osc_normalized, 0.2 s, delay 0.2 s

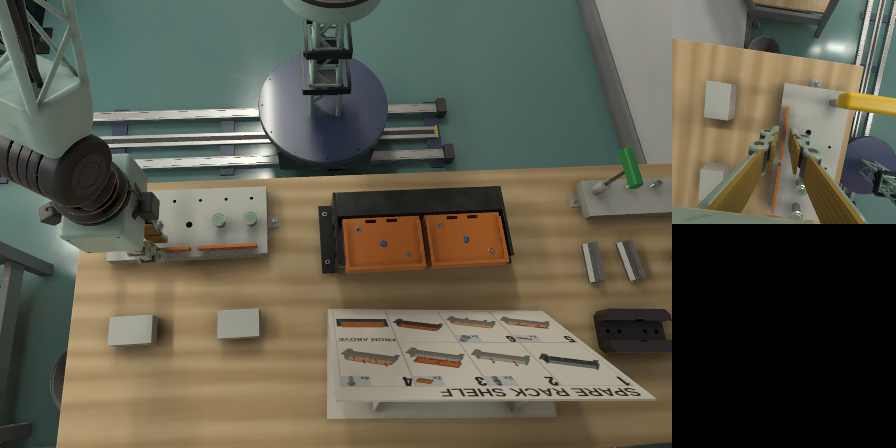R 732 -373 69, 0 0 -100, -100 0 0, 20. Base. Camera 977 -108 871, -32 8 -94, 7 100 6

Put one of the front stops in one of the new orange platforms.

[0.000, 0.001, -0.029, 0.000, 0.000, 0.000, 0.81, 0.000, 0.000, 0.000]
